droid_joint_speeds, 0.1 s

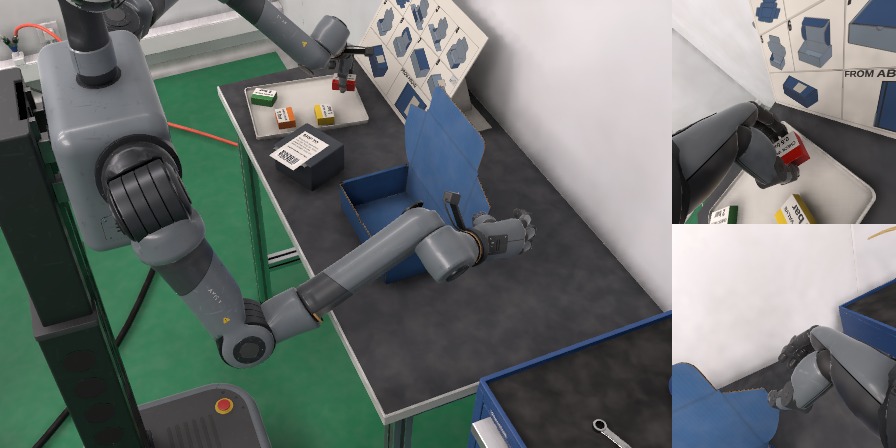R joints 13 14 2 102 38 -51 50, 675 -209 206, 37 80 -48, 90 -43 -2, 46, tips 17 15 123, 26 78 125, 6 78 125, -15 79 121. L joints 74 69 -114 83 54 -53 120, 624 486 68, 0 0 -100, -45 -89 0, 37, tips 17 -18 123, 26 -71 125, 6 -72 124, -13 -41 58. Torso joints 765. Base. Camera 51 -1138 1271, 22 67 -70, 94 -33 -2

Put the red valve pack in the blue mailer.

[0.01, 0.00, -0.01, -0.01, -0.01, 0.01, 0.00, 0.52, 0.000, 0.000, 0.000, 0.000, 0.000, 0.000, 0.000, 0.000, 0.000, 0.000, 0.000, 0.000, 0.27, 0.33, 0.09, 0.76, -0.18, -0.31, -0.08, 0.77, 0.000, 0.000, 0.000, 0.000, 0.000, 0.000, 0.000, 0.000, 0.000, 0.000, 0.000, 0.000, 0.002, 0.000, 0.000, 0.00]
